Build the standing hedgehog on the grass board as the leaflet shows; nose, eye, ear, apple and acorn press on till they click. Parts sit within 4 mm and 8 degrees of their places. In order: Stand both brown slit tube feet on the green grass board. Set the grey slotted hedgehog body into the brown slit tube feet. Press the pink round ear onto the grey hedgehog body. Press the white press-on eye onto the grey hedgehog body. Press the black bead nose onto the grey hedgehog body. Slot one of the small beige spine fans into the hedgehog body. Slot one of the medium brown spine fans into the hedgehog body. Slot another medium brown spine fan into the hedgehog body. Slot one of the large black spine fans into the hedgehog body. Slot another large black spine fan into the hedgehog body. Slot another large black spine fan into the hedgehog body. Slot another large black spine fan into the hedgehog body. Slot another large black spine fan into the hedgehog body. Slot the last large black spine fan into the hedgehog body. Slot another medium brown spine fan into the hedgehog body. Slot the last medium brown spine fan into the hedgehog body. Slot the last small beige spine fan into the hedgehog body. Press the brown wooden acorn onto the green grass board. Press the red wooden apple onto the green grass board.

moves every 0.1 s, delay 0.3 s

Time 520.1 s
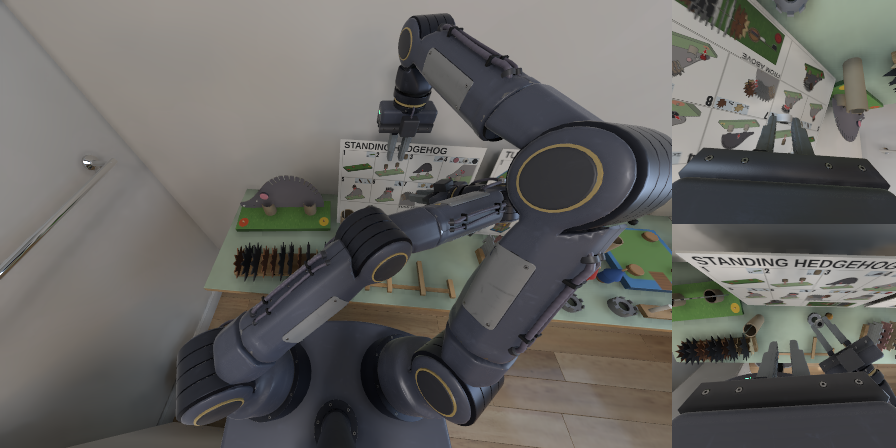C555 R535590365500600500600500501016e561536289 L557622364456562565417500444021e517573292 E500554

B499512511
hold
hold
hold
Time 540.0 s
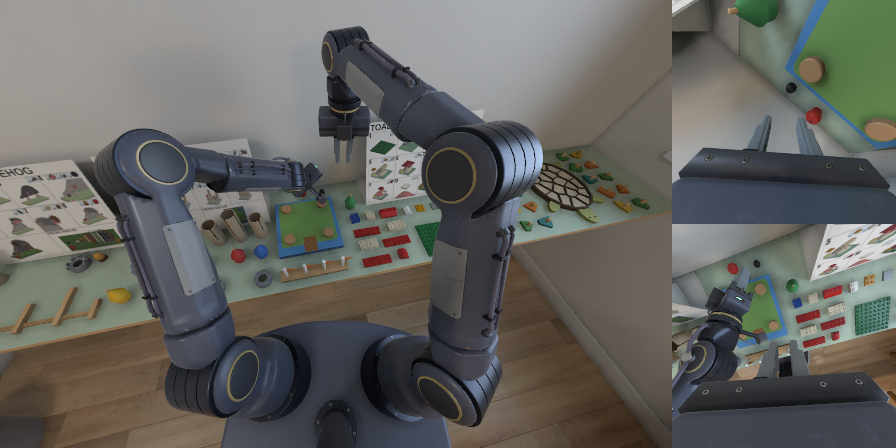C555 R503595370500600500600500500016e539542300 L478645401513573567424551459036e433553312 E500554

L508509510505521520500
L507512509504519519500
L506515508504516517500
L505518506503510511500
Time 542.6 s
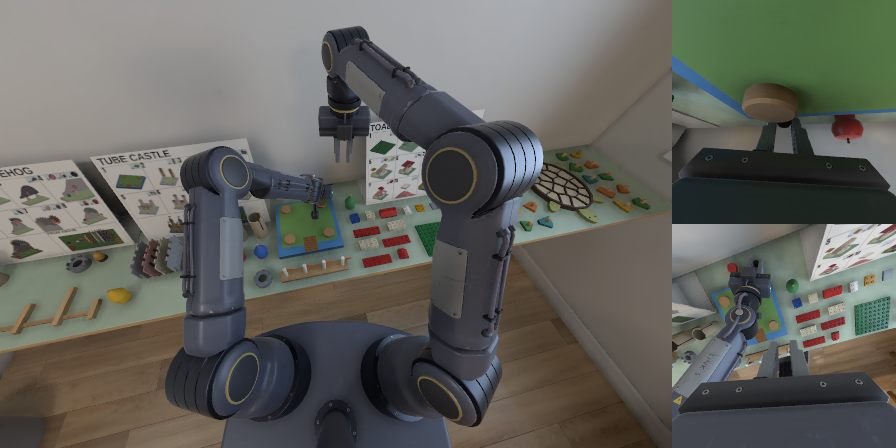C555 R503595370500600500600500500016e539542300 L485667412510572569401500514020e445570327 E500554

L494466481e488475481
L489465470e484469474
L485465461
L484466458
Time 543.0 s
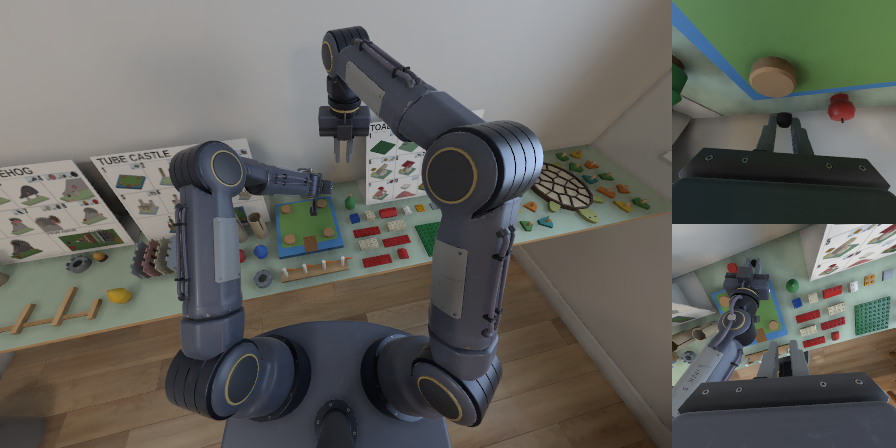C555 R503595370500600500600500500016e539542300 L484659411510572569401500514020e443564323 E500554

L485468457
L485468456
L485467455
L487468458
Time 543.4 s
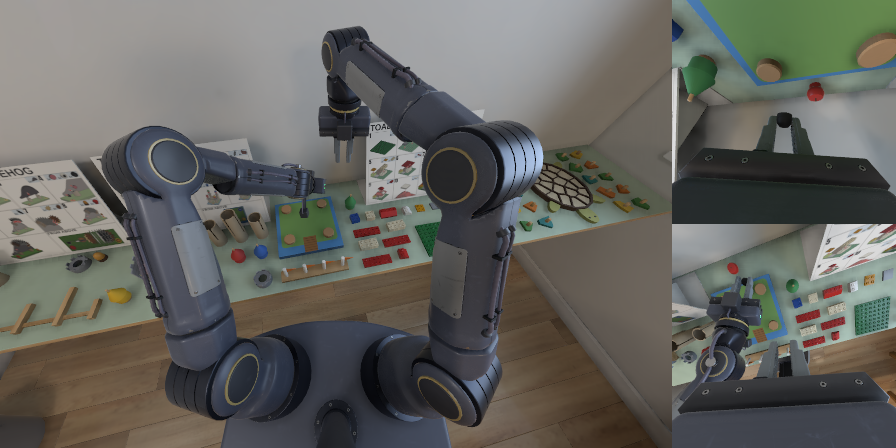C555 R503595370500600500600500500016e539542300 L478644396510572569401500514020e436550309 E500554

L489470462
L492478472
L494485480
L497492490
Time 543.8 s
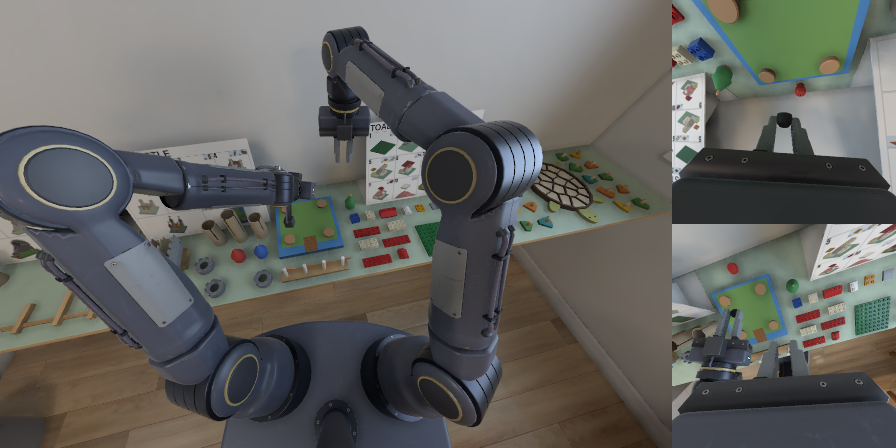C555 R503595370500600500600500500016e539542300 L472629377510572569401500514020e429538289 E500554

L499497496
hold
hold
hold
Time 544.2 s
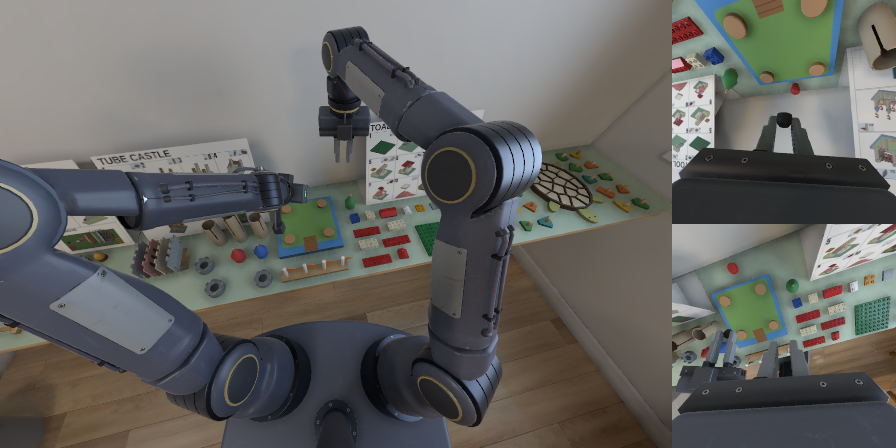C555 R503595370500600500600500500016e539542300 L469623368510572569401500514020e425535277 E500554

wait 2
L502500499
hold
L501499499
hold
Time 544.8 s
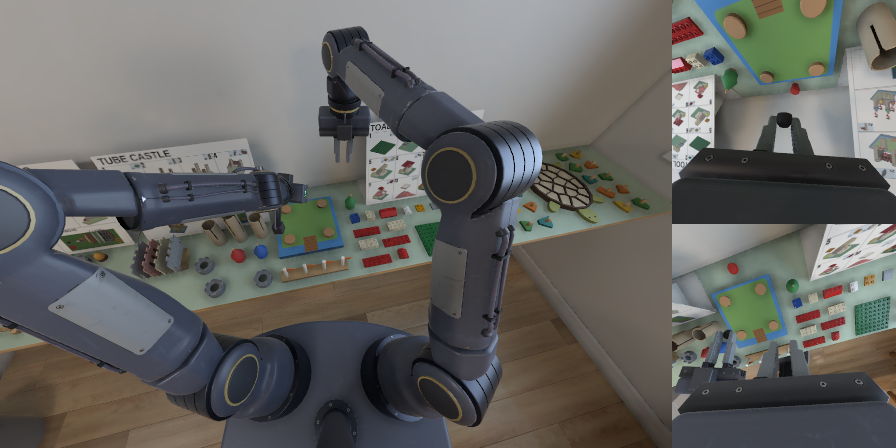C555 R503595370500600500600500500016e539542300 L469623368510572569401500514020e425534277 E500554

hold
B500501500
B500504501
B500509502
B501514503
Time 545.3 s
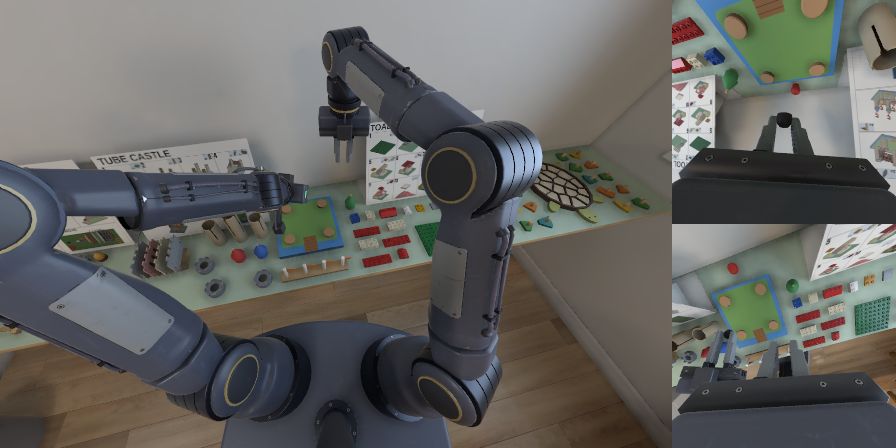C555 R503595370500600500600500500016e539542300 L469623368510572569401500514020e425534277 E500554

B501518504
B501522505
B500527506
B501531507
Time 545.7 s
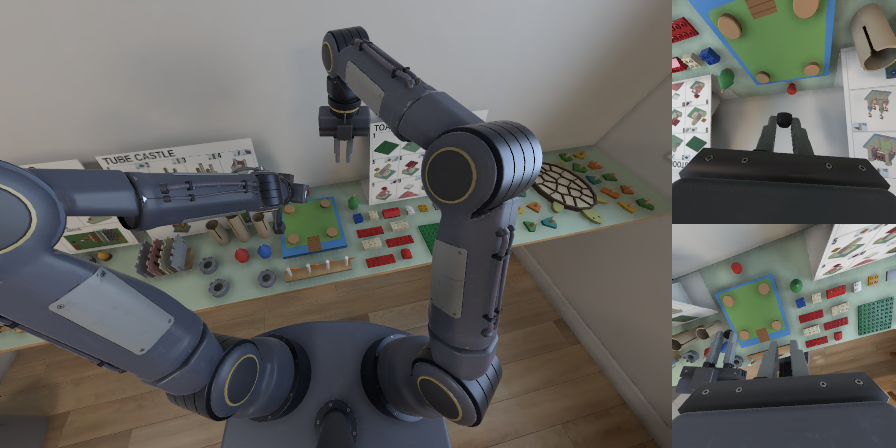C555 R503595370500600500600500500016e539542300 L469623368510572569401500514020e425534277 E500554

B501536508
B501540508
B501544509
B501548510
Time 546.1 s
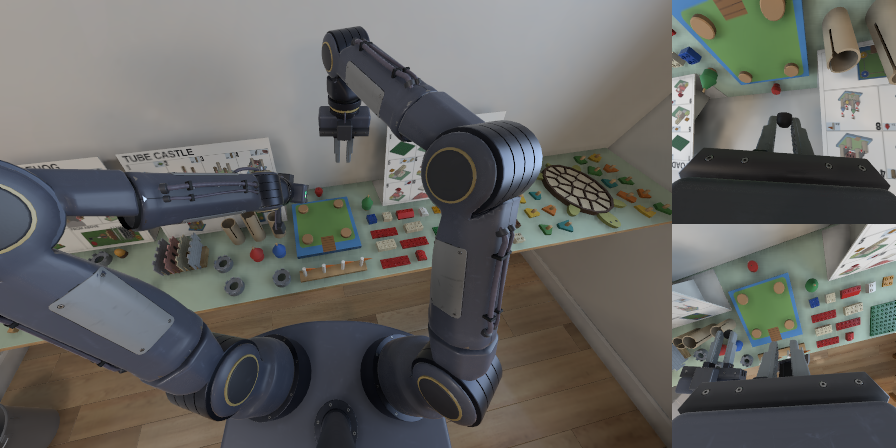C555 R503595370500600500600500500016e539542300 L469623368510572569401500514020e425534277 E500554

B501551511
B501553512
B502556513
B502561513
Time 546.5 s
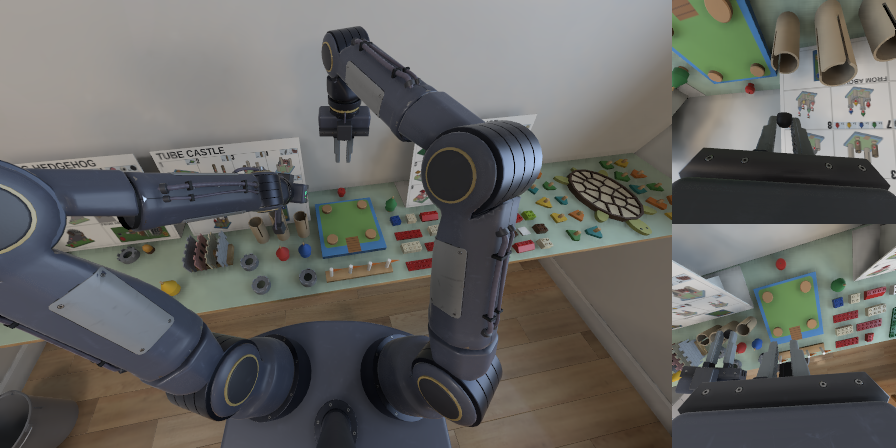C555 R503595370500600500600500500016e538542300 L469623368510572569401500514020e425534277 E500554

B501563514
B501565514
B502566514
B502568515
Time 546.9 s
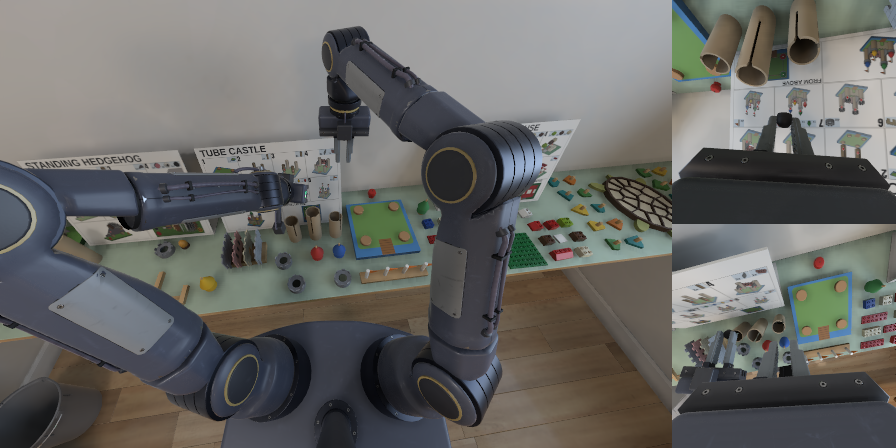C555 R503595370500600500600500500016e539542300 L469623368510572569401500514020e425534277 E500554

B501572516
B501572516
B501574516
B501575516
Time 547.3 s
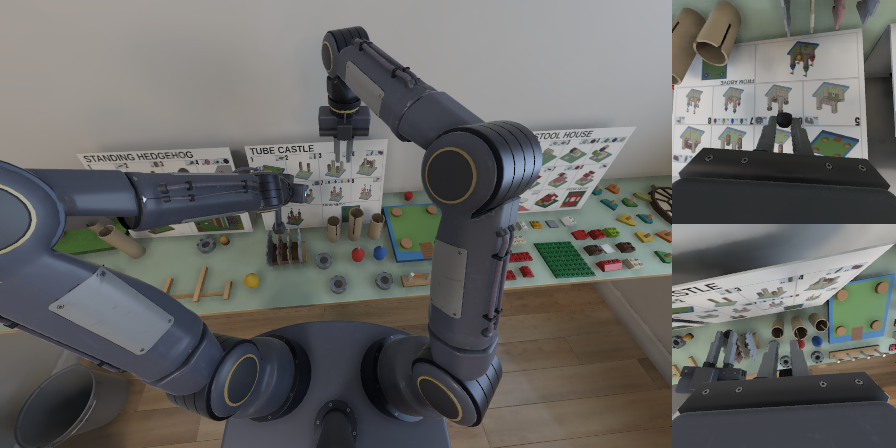C555 R503595370500600500600500500016e538542300 L469623368510572569401500514020e424534277 E500554

B502575516
B502574516
B501574516
B501575517
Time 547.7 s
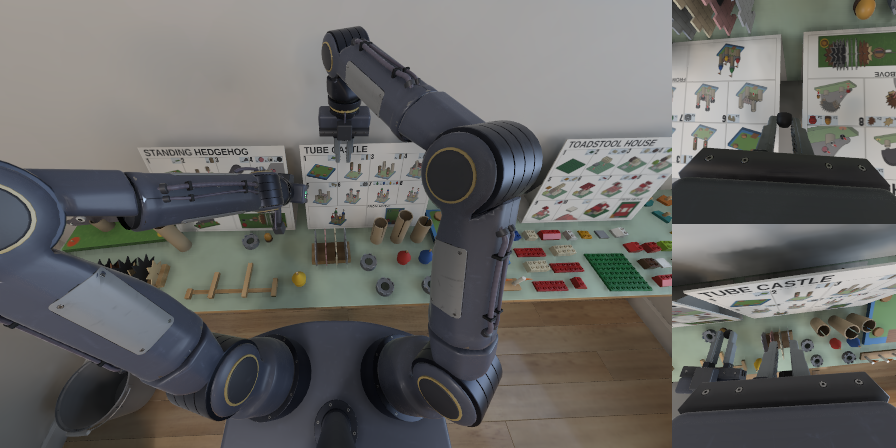C555 R503595370500600500600500500016e539542300 L469623368510572569401500514020e425534277 E500554

B502572516
B502571515
B501570515
B501570516
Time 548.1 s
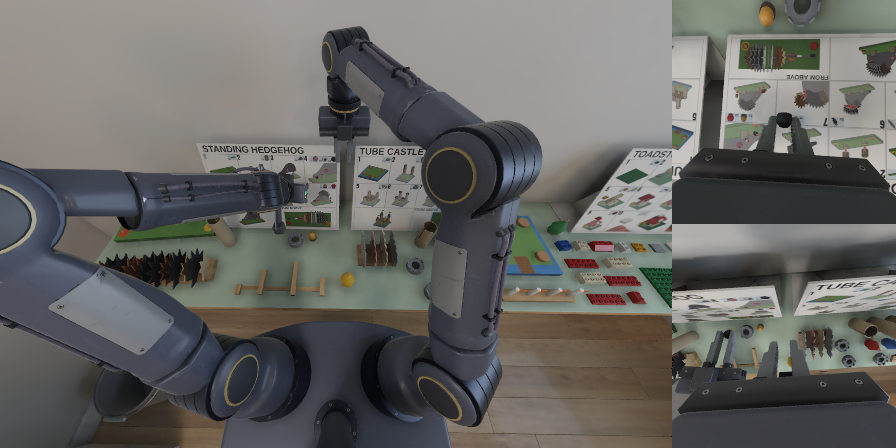C555 R504595370500600500600500500016e539542300 L469623368510572569401500514020e425534277 E500554

B501568515
B502566514
B502563514
B501560513
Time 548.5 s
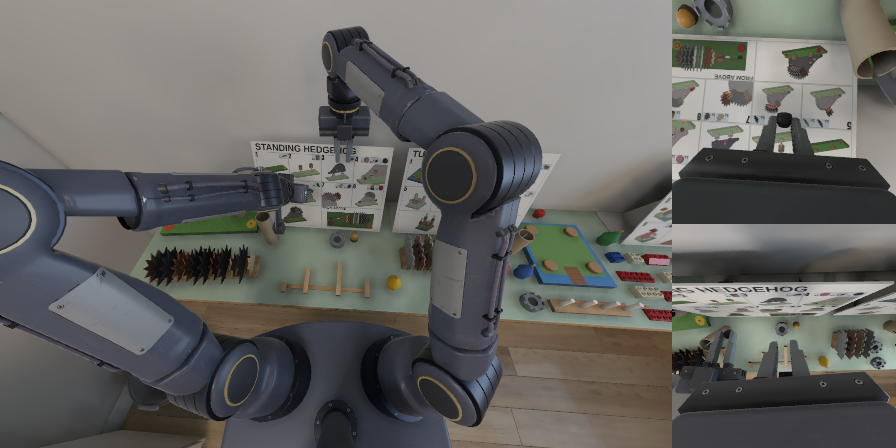C555 R504595370500600500600500500016e539542300 L469623368510572569401500514020e425534277 E500554

B501555512
B501554512
B501550511
B501546510
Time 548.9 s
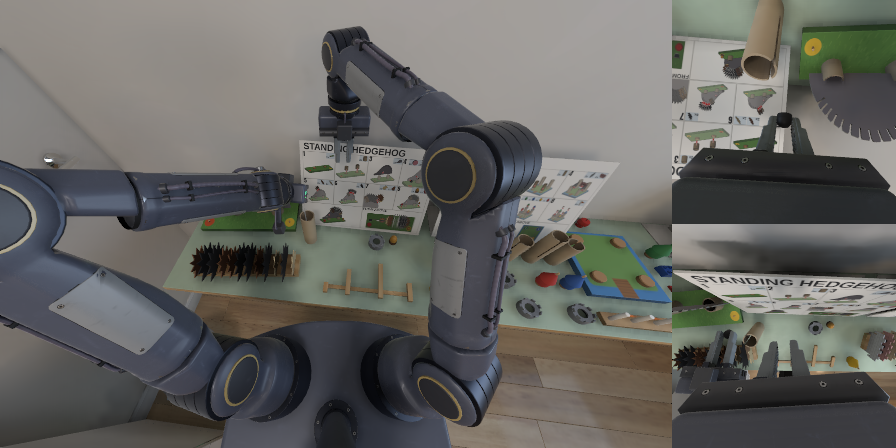C555 R504595370501600500600499500016e540542300 L469623368510572569401500514020e426534277 E500554

B501544509
B501539508
B501535508
B501530507
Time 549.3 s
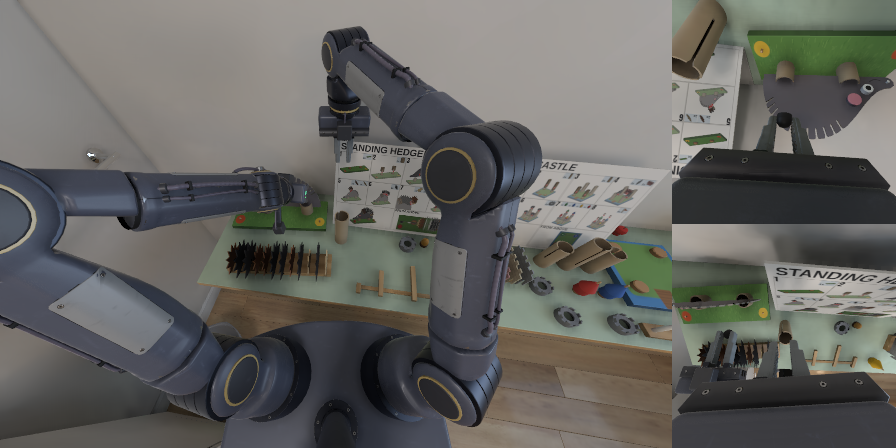C555 R504595370500600500600500500016e539542300 L469623368510572569401500514020e425534277 E500554

B501527506
B501522505
B501518504
B500513503
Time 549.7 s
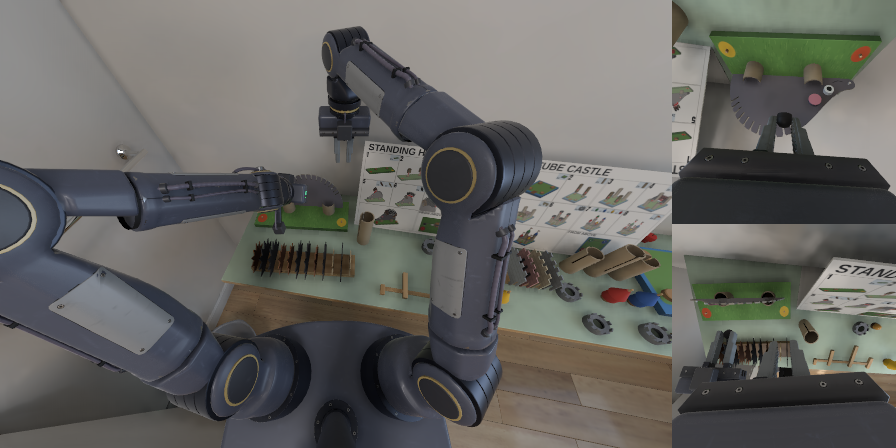C555 R504595370500600500600500500016e539542300 L469623368510572569401500514020e425534277 E500554

B500508502
L501499499
hold
hold
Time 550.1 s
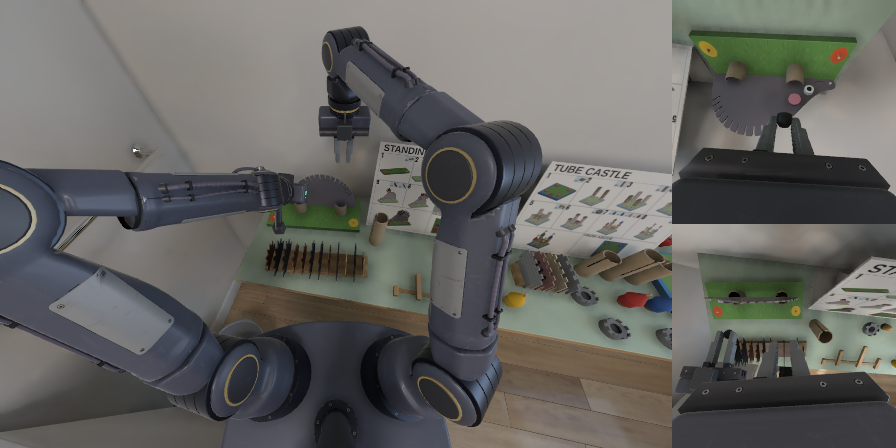C555 R504595370500600500600500500016e539542300 L469623368510572569401500514020e425534277 E500554

hold
hold
R499501501500494500504 L500502498497496496500
R497503503500487500500 L500506497494492491500
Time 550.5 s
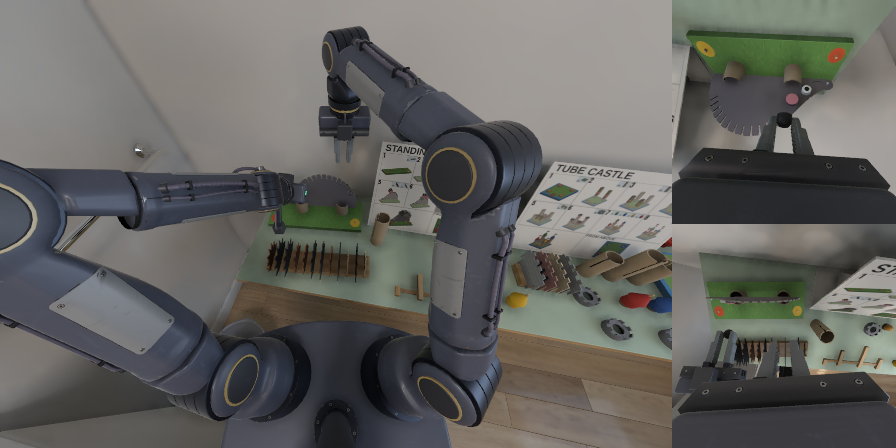C555 R504595370500600500600500500016e539542300 L469623368510572569401500514020e425535277 E500554

R494506506500480500500 L500510497491487487500
R492507507500476500500 L500511496489484484500
R492507507500474500500 L501512496488482482500
R494506506500477500500 L501511496488483483500
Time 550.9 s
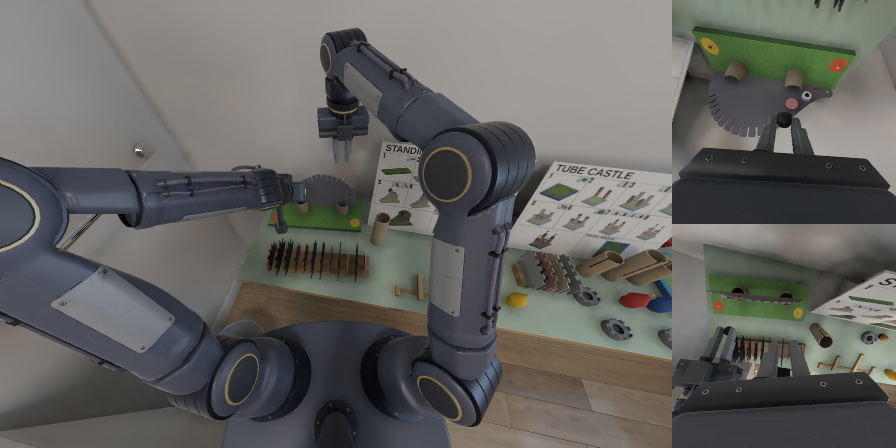C555 R502596371500600500599500513017e539543301 L469625368511575565401510505020e425535278 E500554

R496504504500483500500 L501508496491487487500
R497502502500489500500 L501505497494490491500
R497501501501492500500 L501503497496493493500
R497502502500491500500 L501502497496495494500
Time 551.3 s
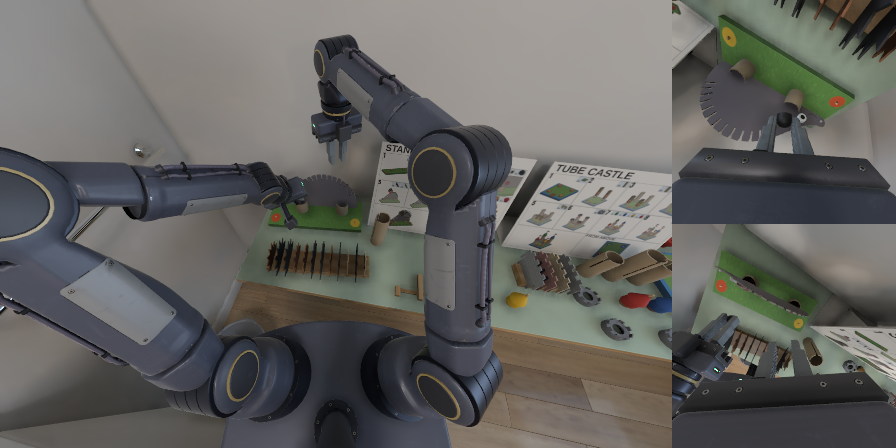C555 R499599375500600500588500548020e537546306 L469630367516582554409533476020e424536281 E500554

R496504504500485500500 L501504497494492492500
R495506506500480500500 L501506497492487489500
R495505505500482501500 L501506497491485487500
R495504504500485500500 L501507496490484486500
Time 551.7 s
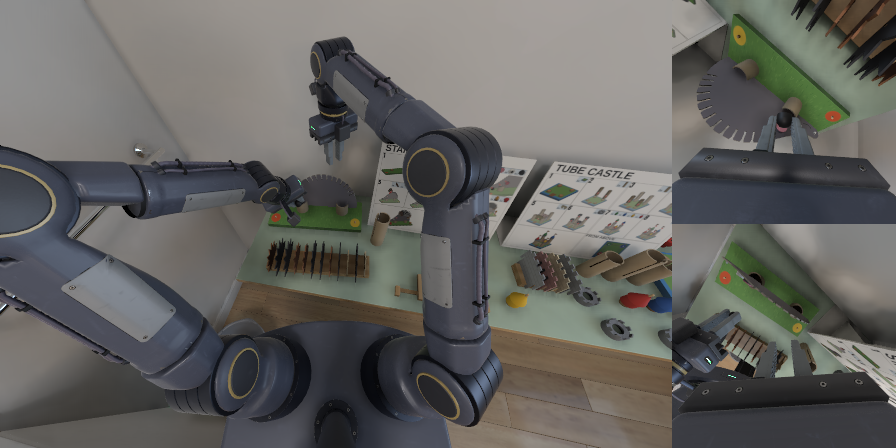C555 R497600376500600500579500561020e536548308 L469632366519584550416541464020e422537282 E500554

R497502502500489500500 L501505496492488489500
R498502501500492500500 L502503498495492493500
R497502503501489500500 L502502498496494495500
R495504505501484500500 L501502498496493494500
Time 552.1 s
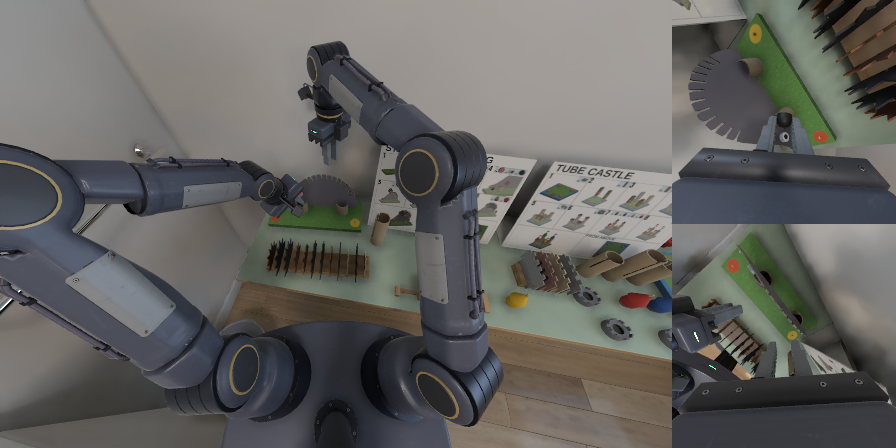C555 R495603379500600500561500579020e535551311 L469635364525587543436548441020e420539284 E500554

R494506506500478500500 L501503498493489491500
R493508506500475500500 L502505497491485487500
R493512507500475500500 L502505497490484486500
R493515506500478501500 L501504497491485487500
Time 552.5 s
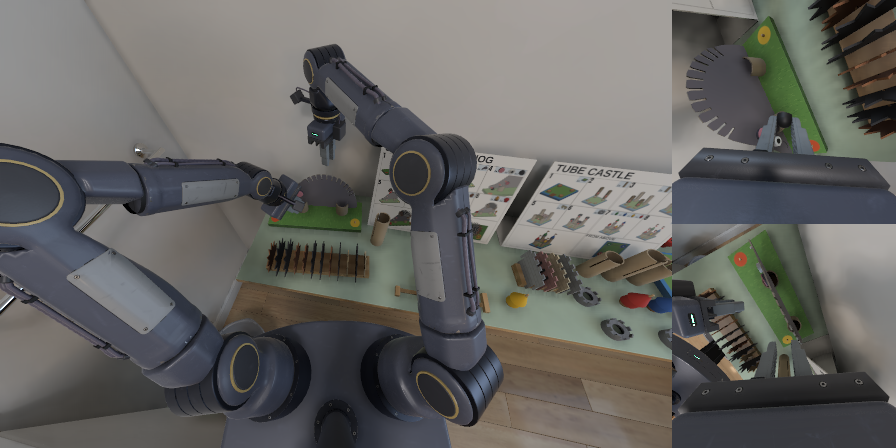C555 R493604381500600500543500590020e533553313 L470636364529587540448550430020e419540286 E500554

R496518504500487501500 L501502498493489491500
R499519501500495500500 L501501499495493494500
R501513499 L501501499496494495500
L501502499496492493500
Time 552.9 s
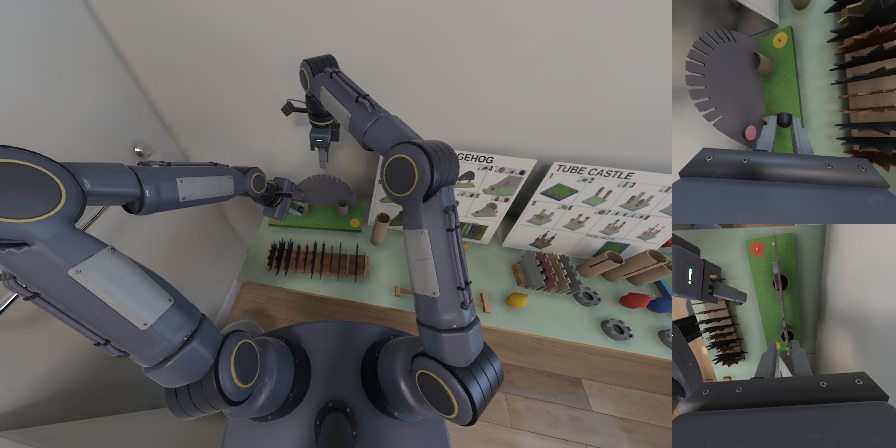C555 R490610384500600500510500599020e531558317 L470638363538586536476546415020e416542287 E500554

L501503499493487490500
L500503500490484486500
L499503501490484486500
L499502501491486488500
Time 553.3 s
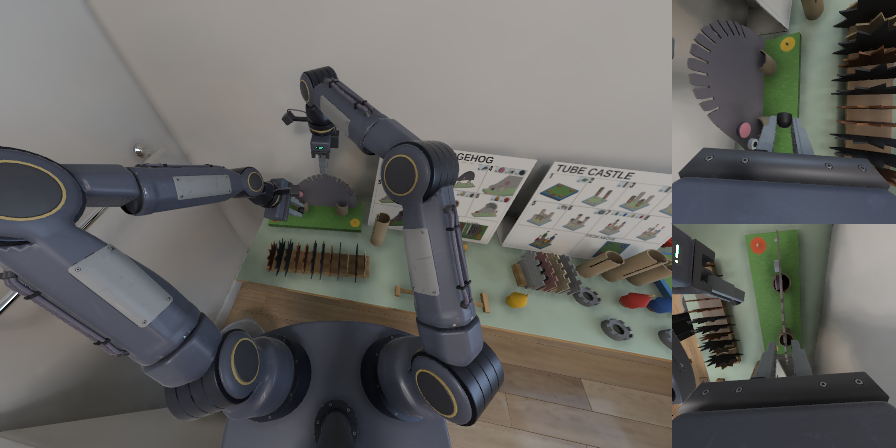C555 R490615384500600500508500600020e532559318 L470639363542584534491541409020e414543288 E500554

L500501500493489491500
L501501500496493494500
L500501500496493494500
L499501501495491493500
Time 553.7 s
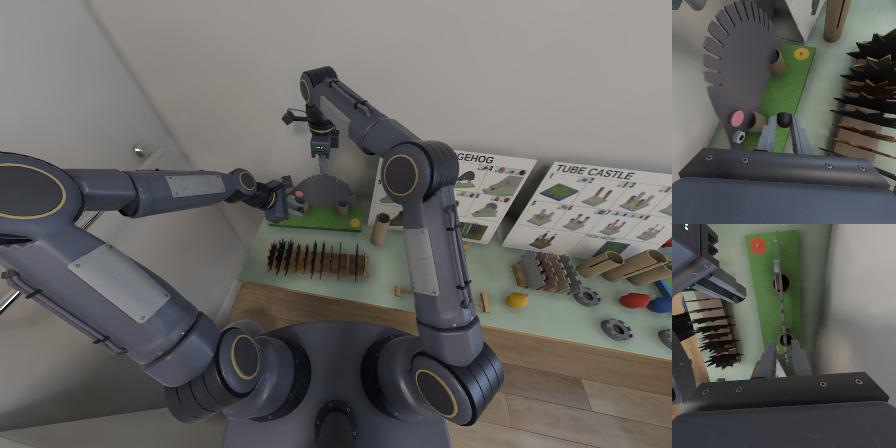C555 R490615384500600500508500600020e532559317 L470641364550580533519526406020e410546290 E500554

L498502502492487489500
L497502503490484486500
L496502503490484486500
L497502503492486487500
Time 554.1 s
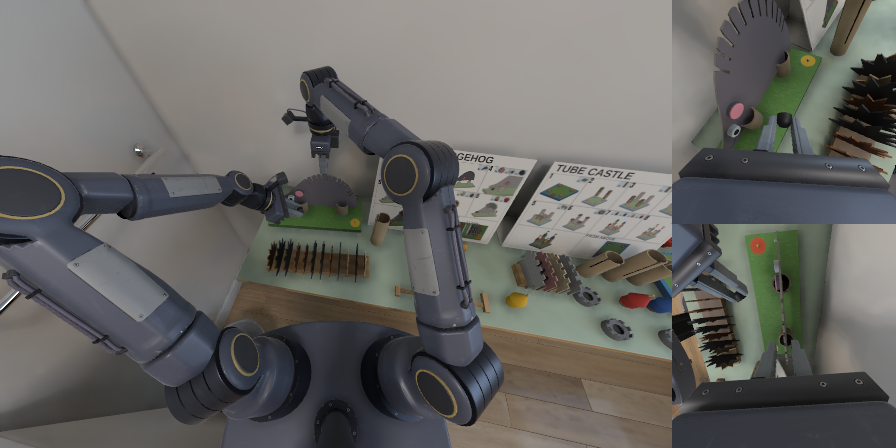C555 R490615384500600500508500600020e532559317 L470642364555577533534517407020e408548290 E500554

L497502502495491491500
L498501501496494494500
R501499499 L498500502496493494500
L496500503495491492500
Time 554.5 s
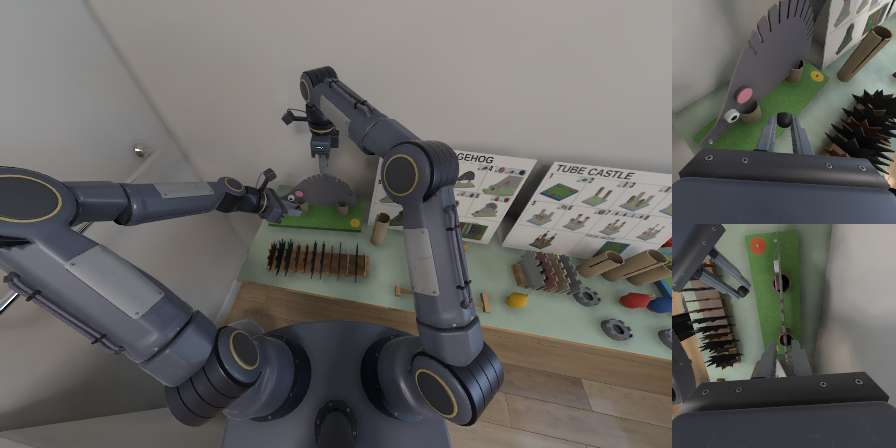C555 R490615384500600500508500600020e532559317 L468643366562570536555495417020e402553291 E500554

L493501505492487488500
L490502507490483484500
L490502507491485485500
L491501505492488488500
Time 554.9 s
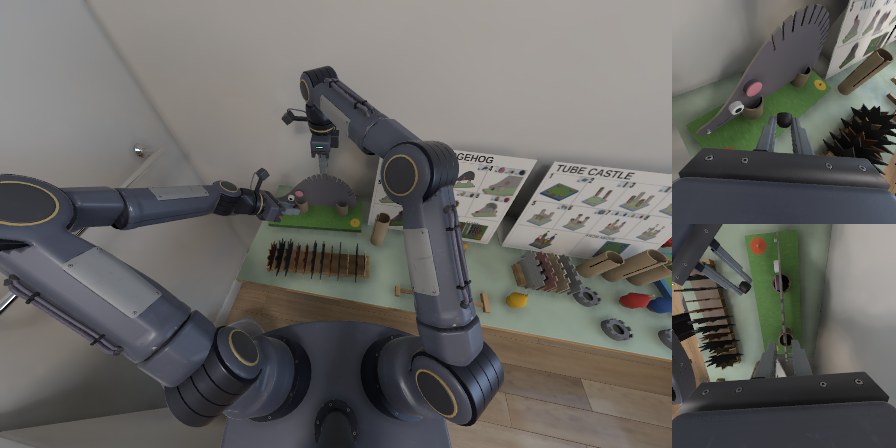C555 R490615384500600500508500600020e531559318 L466643368565565539564482425020e399556291 E500554

L493500503495491491500
L495500502497493494500
L494500503496493493500
L492500504494491490500
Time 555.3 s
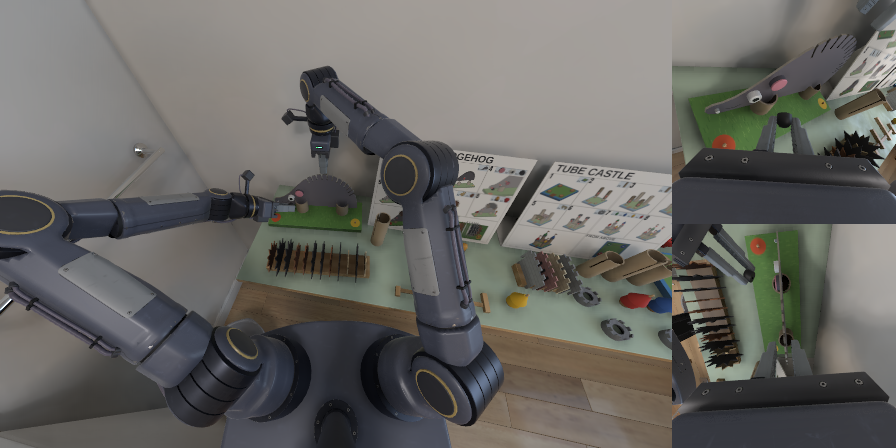C555 R490615384500600500508500600020e532559317 L462644371569557545572459443020e392562290 E500554

L486501505492487486500
L480501507491484483500
L476501508491483481500
L474502508491482480500
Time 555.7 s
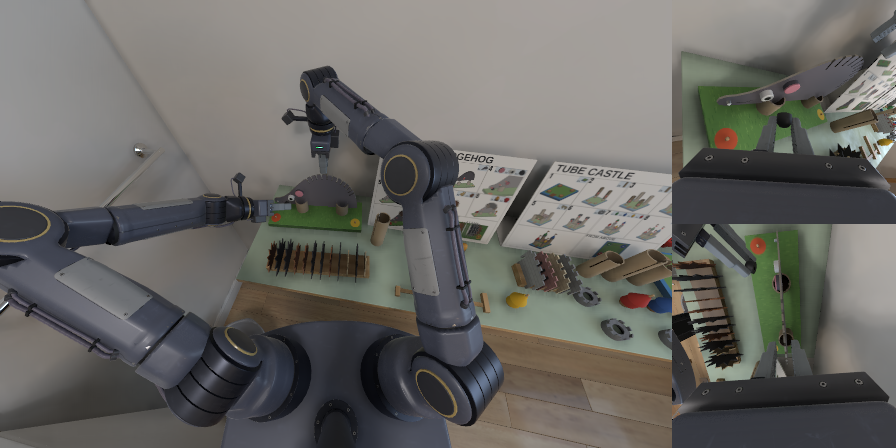C555 R490615384500600500508500600020e532559317 L458645372570552550572445457020e388566289 E500554

L475505509491483481500
L477508510492486483500e487523495
L487512511496491490500e493520504
L495514510499496496500e496519509
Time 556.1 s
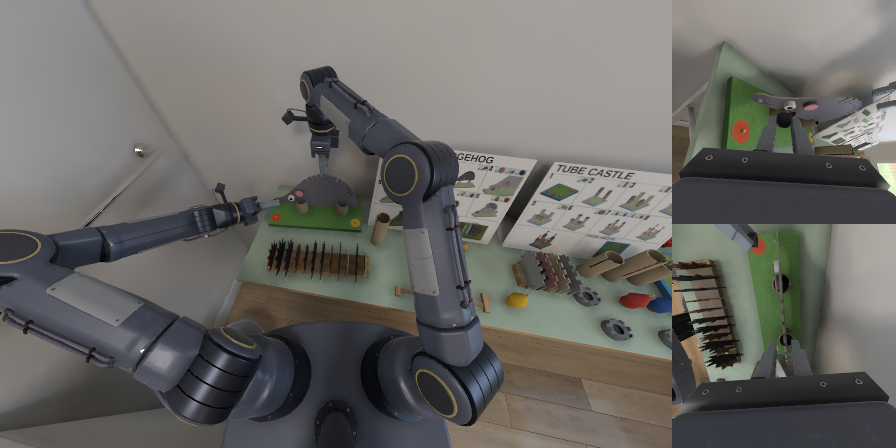C555 R490615384500600500508500600020e532559318 L447646376568540562560421485020e379575284 E500554

L500509506e498512507
Le500504503
hold
hold
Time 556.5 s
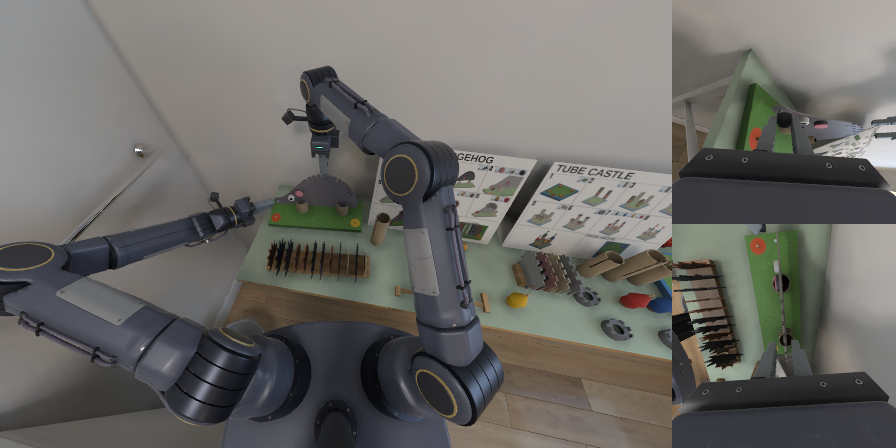C555 R490615384500600500508500600020e532559317 L441652381566534567549413495020e375585284 E500554

R501506499 L508504500
R501514499 L515508501
R502517500 L515508503
R502515499 L512506503
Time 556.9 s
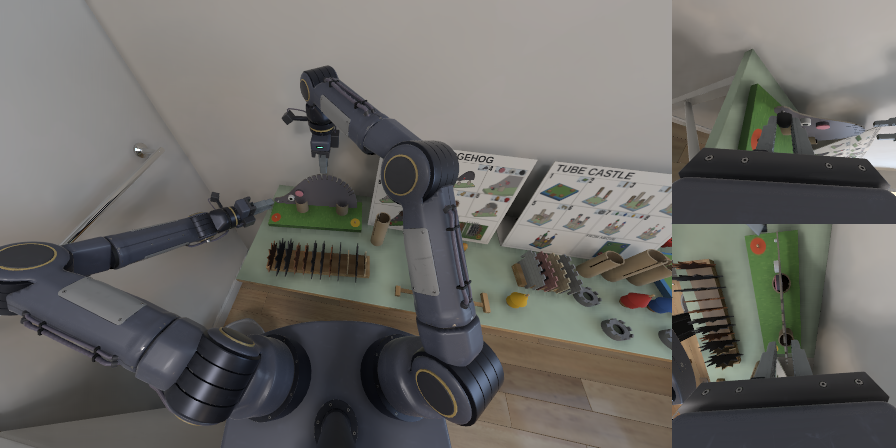C555 R490615384500600500508500600020e532559318 L442652381566534567550413495020e375585285 E500554

R501513498 L507503502
R501510498
R501505499 L501499499499500500500
R501501499
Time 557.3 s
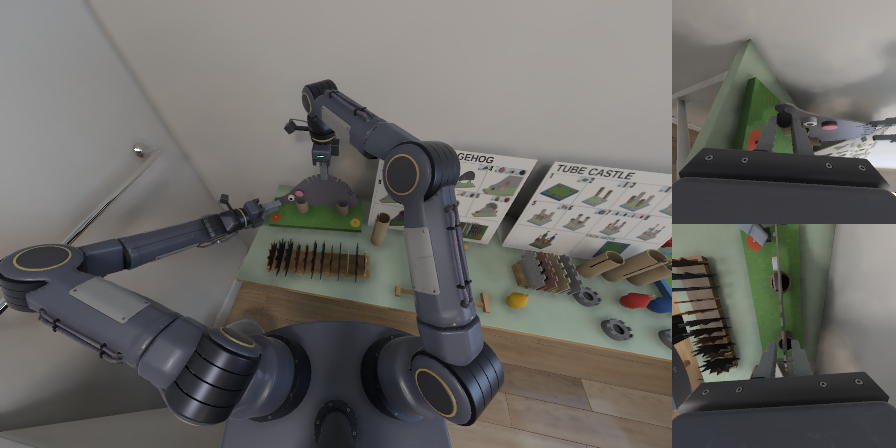C555 R490622384500600500508500600020e533560318 L447656383566534567550413495020e374592287 E500554

hold
R501499499500500500480
hold
hold
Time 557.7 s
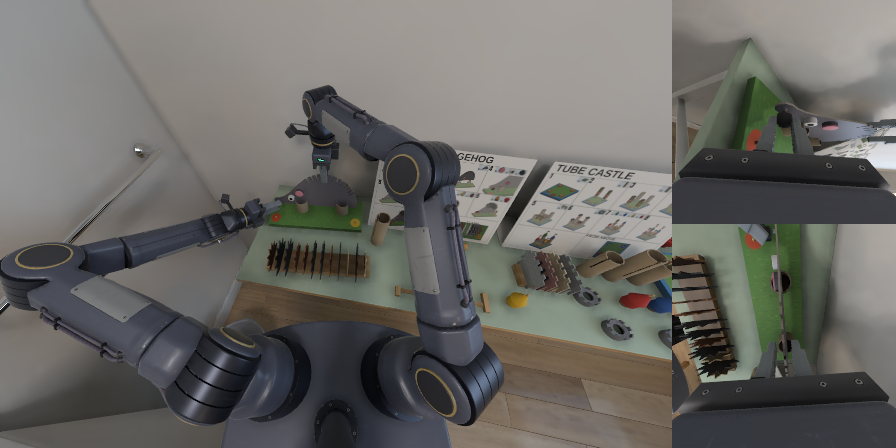C555 R490625384500600500508500600020e533560318 L448656383566535567550413496020e375592288 E500554

hold
hold
hold
R501500499
R501501499
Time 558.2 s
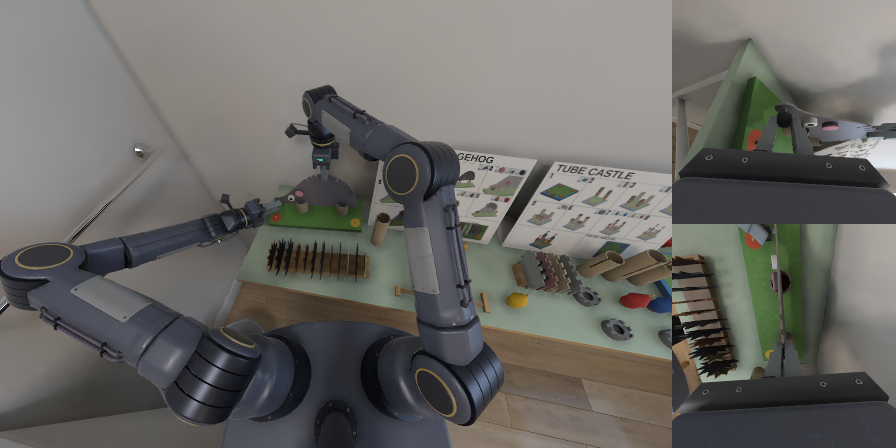C555 R490625384500600500508500600002e533560319 L447656383566535567550413496020e375592288 E500554

R501503499
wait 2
L500499500
L500499501
L500498502
L500498503
L501499503
L502499503
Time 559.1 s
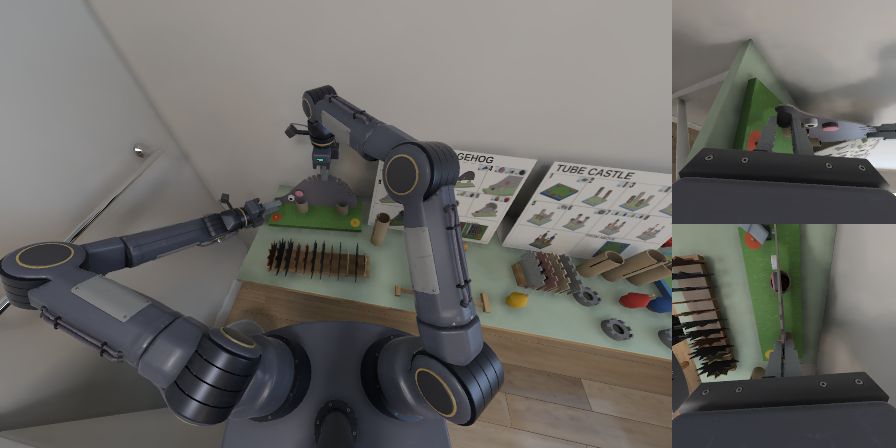C555 R490625385500600500508500600002e533560319 L447656384566535567550413496020e375591289 E500554

L501499502
L501499502
L501499502
L501499503
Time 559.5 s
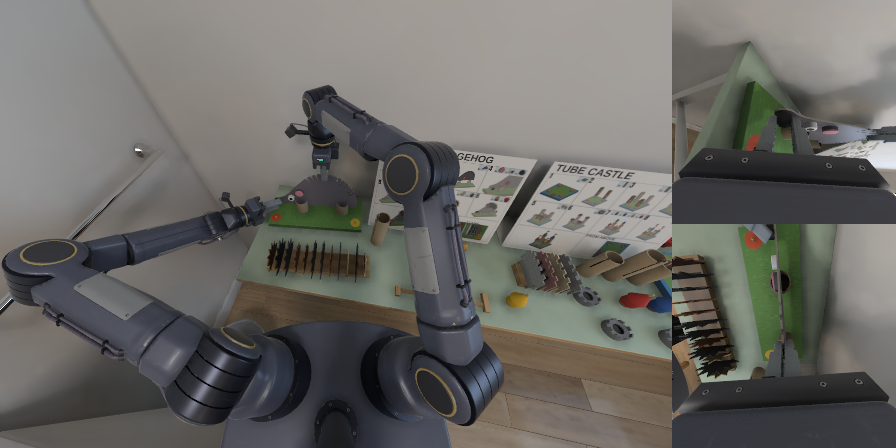C555 R490624385500600500508500600002e533560319 L447655385566535567550413496020e376591290 E500554

L501500503
R501499499500500500500 L501499499500500500500
hold
hold
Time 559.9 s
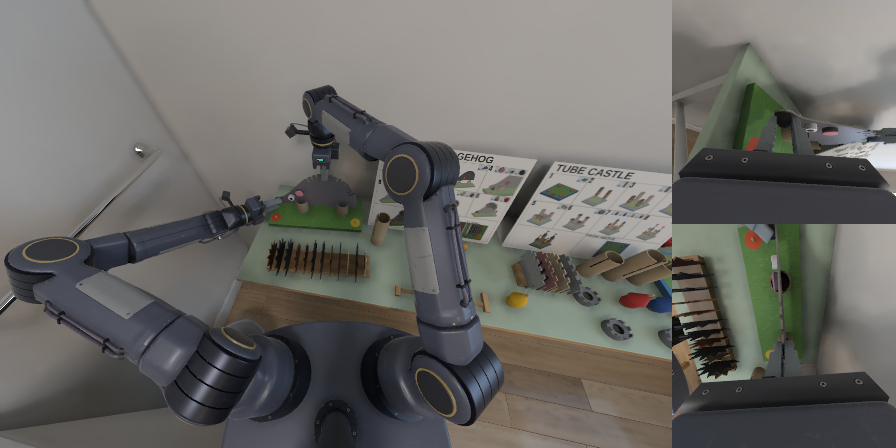C555 R490625385500600500509500600002e533560319 L447655386566535566550413496020e376591291 E500554

hold
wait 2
R501500499500500500515 L501499500500499500515
R501500499500500500514 L501500500501499500510
hold
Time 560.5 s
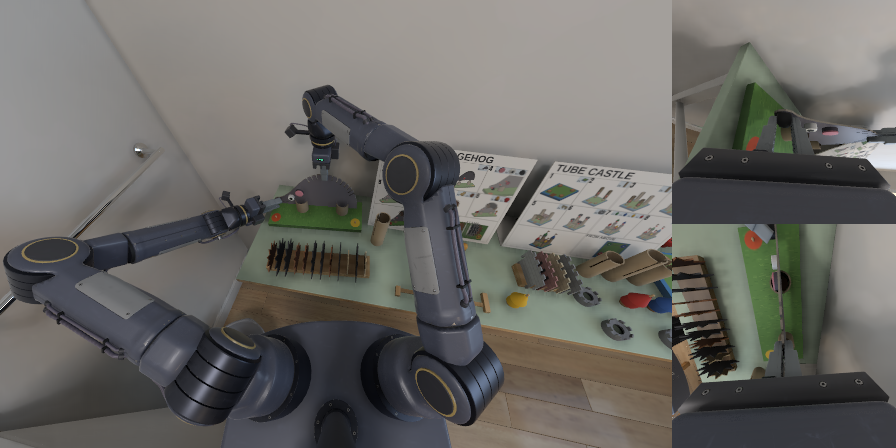C555 R490624384500600500509500600002e533560318 L447655386566535566550413496020e376591290 E500554

hold
hold
hold
hold
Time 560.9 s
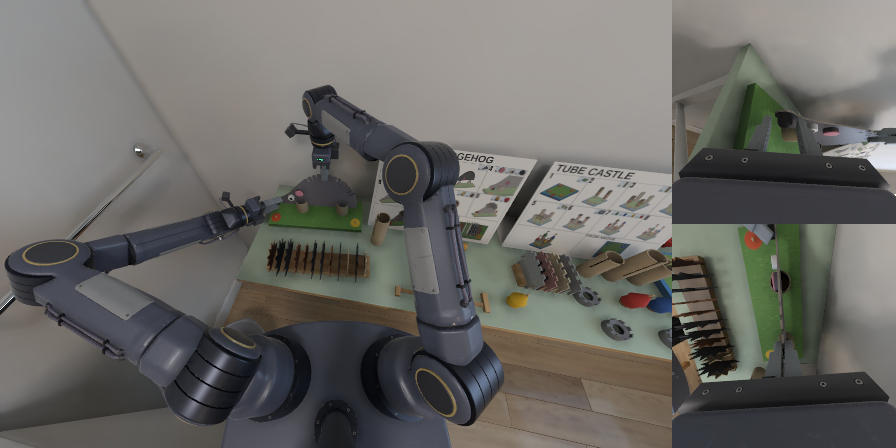C555 R490625384500600500509500600005e533560319 L447656386566534567550413496035e376592290 E500554

R501490499 L499498491
R501477500 L495496480
R507471493501504500500 L494491473498503501500
R519475482500511500500 L497484472496507503500
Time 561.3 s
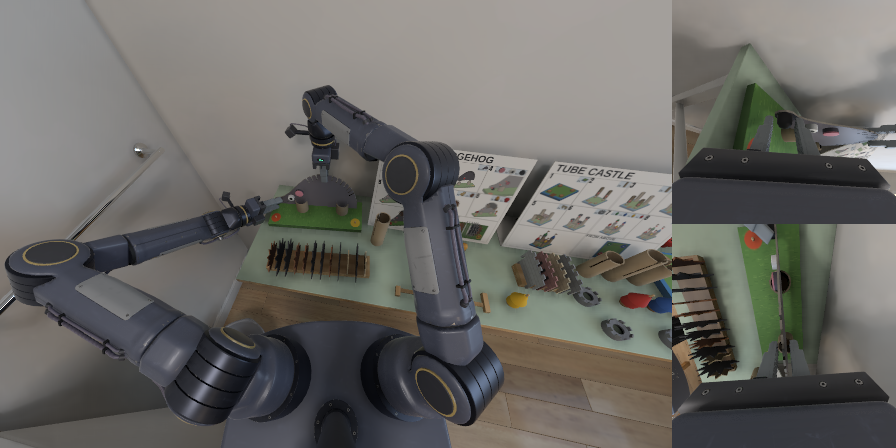C555 R490624384500600500509500600016e533560318 L447656385566534567550413496030e376592290 E500554

R533484471500518500500 L505473473492513504500
R543494463500524500500 L512463472488520506500
R547500458500527500500 L523462471485523508500
R546501458500527501500 L536469469483522510483
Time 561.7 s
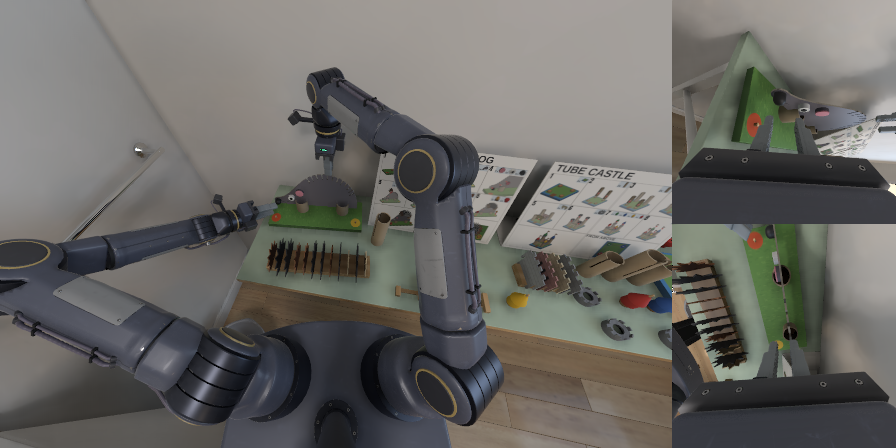C555 R496614380500600500520500598016e536555315 L446651374569539561551414496030e377582284 E500554

R537501465499522500500 L541480473484518509500
R527500475499516500500 L539489479488513508500
R519500483499511500500 L532496485491509506500
R515500486499509500500 L523499490494506504500
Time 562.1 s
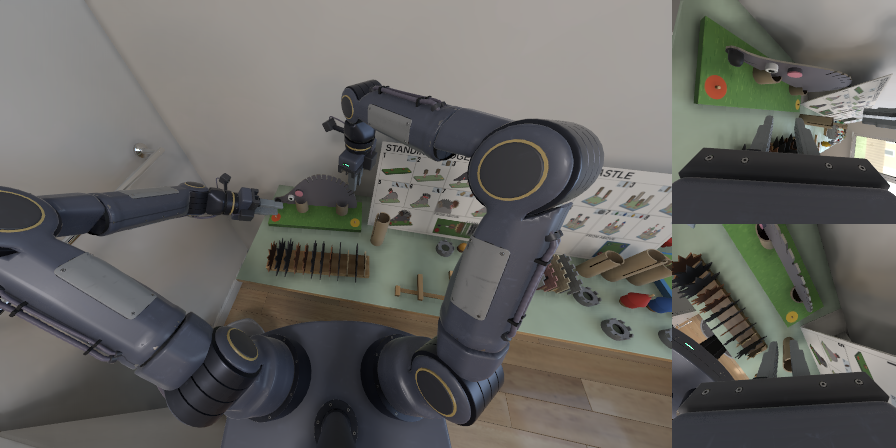C555 R514614363499600501556500583016e552540298 L457637362578557527560420497030e396555287 E500554

R520501480500512499500 L522500491495505504500
R530501470500518499500 L527500489495505505500
R537500466500521500500 L539500483493506507500
R536500469500520500500 L549501477492507510500
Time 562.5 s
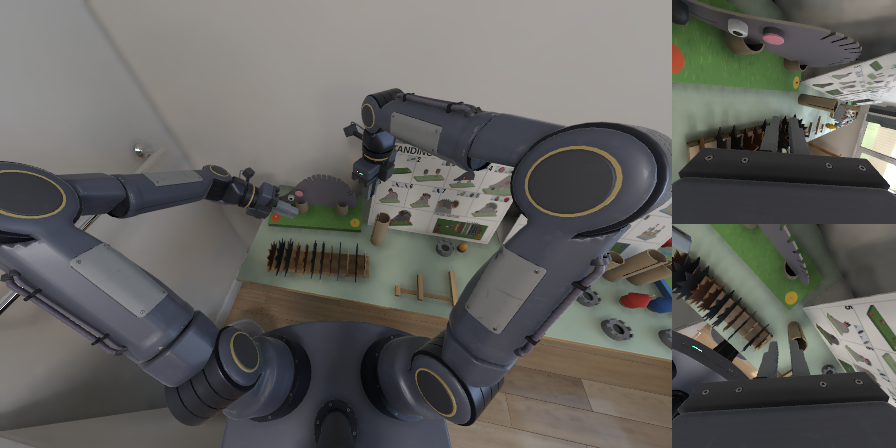C555 R522614355499600500570500572016e558536289 L469635356575566509566425499013e405550290 E500554

R529500475499517500500 L548501477493506512500
R519499483499511500500 L536501481495504511500
R515500485500509500500 L524501486498502508500
R518502481500512500500 L515501491500500506500
